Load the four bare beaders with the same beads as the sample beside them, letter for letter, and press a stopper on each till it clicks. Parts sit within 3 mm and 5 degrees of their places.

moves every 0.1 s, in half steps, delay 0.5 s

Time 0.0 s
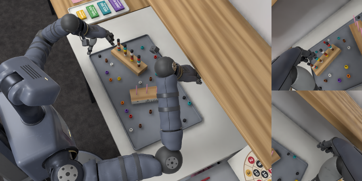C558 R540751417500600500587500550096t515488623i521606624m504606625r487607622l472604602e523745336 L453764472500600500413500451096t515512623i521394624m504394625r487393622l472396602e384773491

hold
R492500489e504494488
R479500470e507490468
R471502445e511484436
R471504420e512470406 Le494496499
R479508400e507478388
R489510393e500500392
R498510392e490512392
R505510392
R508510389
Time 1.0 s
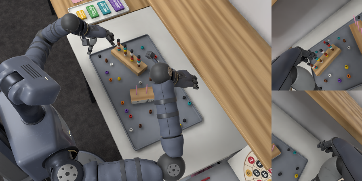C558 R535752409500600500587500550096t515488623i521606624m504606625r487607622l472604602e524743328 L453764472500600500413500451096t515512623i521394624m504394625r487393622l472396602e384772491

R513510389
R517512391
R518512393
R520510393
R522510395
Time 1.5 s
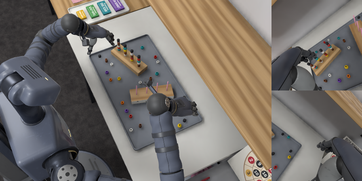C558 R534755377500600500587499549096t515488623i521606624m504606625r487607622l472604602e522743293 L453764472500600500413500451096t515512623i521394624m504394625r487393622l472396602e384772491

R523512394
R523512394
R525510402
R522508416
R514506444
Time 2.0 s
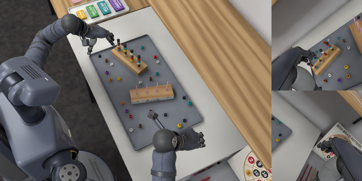C558 R539758348500600500587500550096t515488623i521606624m504606625r487607622l472604602e506744264 L453764472500600500413500451096t515512623i521394624m504394625r487393622l472396602e384772491

R506502477
R502500496
R501500502
hold
B500500506
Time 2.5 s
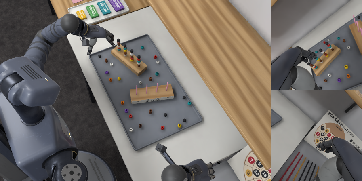C558 R544760325500600500587500550096t515488623i521606624m504606625r487607622l472604602e486739246 L453764472500600500413500451096t515512623i521394624m504394625r487393622l472396602e384772491

B500500520
L498500501 B500500538
R499500506 B500500553
B500500560
L497500502 B500500559
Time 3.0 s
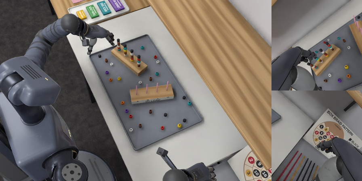C558 R545761325500600500587500550096t515488623i521606624m504606625r487607622l472604602e486739247 L452764472500600500413500450096t515512623i521394624m504394625r487393622l472396602e383772491

B500500550
B500500535
L503500498 B500500516
R502500496 L505500497
hold
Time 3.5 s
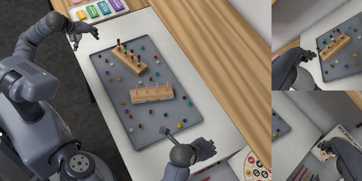C558 R548761353500600500576500565096t515488623i521606624m504606625r487607622l472604602e505739265 L430764481500600500424500435096t515512623i521394624m504394625r487393622l472396602e358772486

R500500497
hold
hold
hold
hold
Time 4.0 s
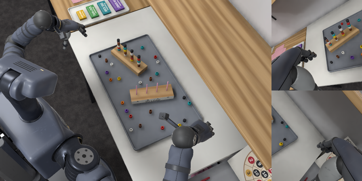C558 R548761362500600500572500570096t515488623i521606624m504606625r487607622l472604602e511739272 L422764482500600500428500430096t515512623i521394624m504394625r487393622l472396602e350772483

hold
Li498500500m500512501r500507501l500501501
Li496500500m500543488r500533498l502518507
Li495500500m501559464r502562474l505549500
Lm502545454r502555453l507563474
Li498500500m502521465r503532452l505544454
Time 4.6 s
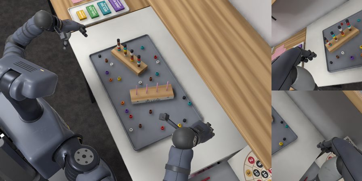C558 R548761362500600500572500570096t515488623i521606624m504606625r487607622l472604602e510739271 L422764482500600500428500430096t515512623i521394624m504394625r487393622l472396602e351772483

Lm501505485l503517458
Lm501502493r500501491l500501480
Lm500500495r500500497l501500496
L511500505t500493501i500507501r500499495l501499498e501492504
L533502516t500488501i500511501e502478510
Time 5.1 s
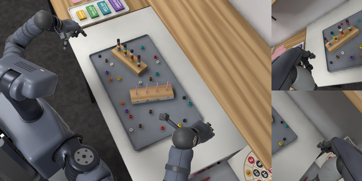C558 R548761362500600500572500570096t515488623i521606624m504606625r487607622l472604602e510739271 L422764482500600500428500430072t515512623i516396624m506455582r490459580l478461581e351772483

L557504529499498498500t500487501i500512501e511468516
L579510540498496497500t500487500i500513500l500500499e528466519
L591516546497494495500t500487500i500514500e543470519
L595518548495494493500t500487500i500513500e556488514
L595522548497494492500t500487500i500513500e569504508
